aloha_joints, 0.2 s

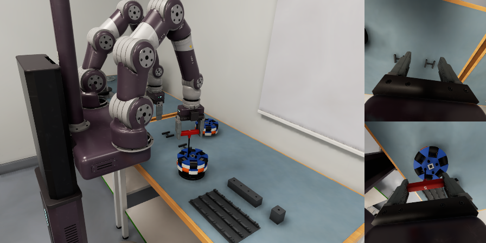R joints -14 6 30 118 0 26 120, 341 -118 192, 0 0 -100, 96 -27 0, 83. L joints 0 21 16 125 0 18 0, 356 187 163, -1 0 -100, 1 100 0, 70. Torso joints 776. Base. Camera -246 -859 669, 54 73 -41, 81 -58 4
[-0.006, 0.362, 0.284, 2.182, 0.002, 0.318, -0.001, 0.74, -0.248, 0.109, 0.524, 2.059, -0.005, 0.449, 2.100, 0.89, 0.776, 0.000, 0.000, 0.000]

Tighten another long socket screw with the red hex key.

[-0.006, 0.360, 0.285, 2.184, 0.002, 0.317, -0.002, 0.74, -0.249, 0.081, 0.501, 2.066, -0.005, 0.493, 1.857, 0.78, 0.776, 0.000, 0.000, 0.000]
